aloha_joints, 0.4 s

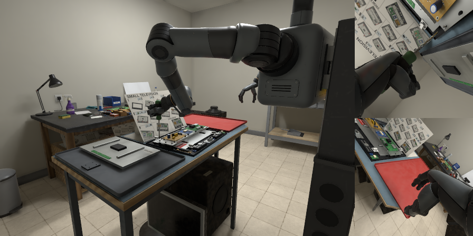R joints -35 105 3 84 -27 44 103, 469 -516 184, 0 0 -100, 84 55 0, 63, tips 16 7 123, 27 86 125, 6 86 125, -16 86 121. L joints 86 59 -117 111 14 -79 31, 629 261 180, 42 88 -22, -79 48 38, 0, tips 23 -35 94, 25 -41 67, 6 -39 66, -13 -37 59. Torso joints 738. Base. Camera -165 803 370, 70 -68 -22, -70 -72 -1
[1.497, 1.025, -2.045, 1.932, 0.239, -1.374, 0.545, 0.00, 0.023, -0.035, 0.094, 0.025, -0.041, 0.067, 0.006, -0.039, 0.066, -0.013, -0.037, 0.059, -0.615, 1.827, 0.053, 1.460, -0.473, 0.772, 1.800, 0.65, 0.016, 0.007, 0.123, 0.027, 0.086, 0.125, 0.006, 0.086, 0.125, -0.016, 0.086, 0.121, 0.738, 0.000, 0.000, 0.000]

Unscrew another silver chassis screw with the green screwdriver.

[1.499, 1.150, -2.096, 1.957, -0.041, -1.068, 0.513, 0.00, 0.023, -0.036, 0.094, 0.024, -0.041, 0.066, 0.006, -0.041, 0.060, -0.013, -0.037, 0.058, -0.619, 1.825, 0.061, 1.459, -0.478, 0.775, 1.803, 0.65, 0.017, 0.008, 0.123, 0.027, 0.085, 0.125, 0.006, 0.087, 0.125, -0.016, 0.086, 0.121, 0.737, 0.000, 0.000, 0.000]
